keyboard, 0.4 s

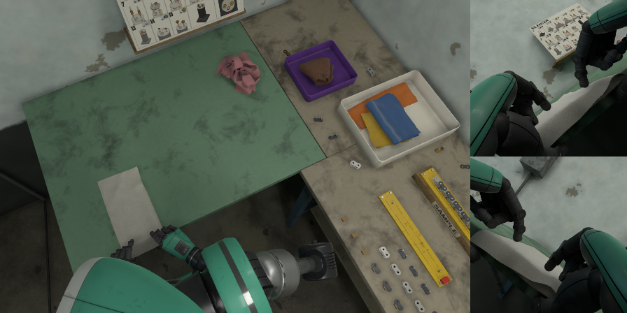R -260 1220 225, -64 64 42, -54 -77 36, 21, tips 15 22 125, 15 72 126, 6 44 74, -10 40 66, -22 39 60. L -341 1223 185, 5 59 81, -3 81 -59, 32, tips 15 -15 124, 15 -79 125, 6 -44 74, -10 -40 66, -22 -39 59. Base. Camera 2042, 0 92 39, 100 0 0

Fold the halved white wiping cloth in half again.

R> r2 j1 index 0 -1 0 L> a2 r4 w1 x6 thumb 0 -5 0 index 0 5 0 ring 0 0 -1
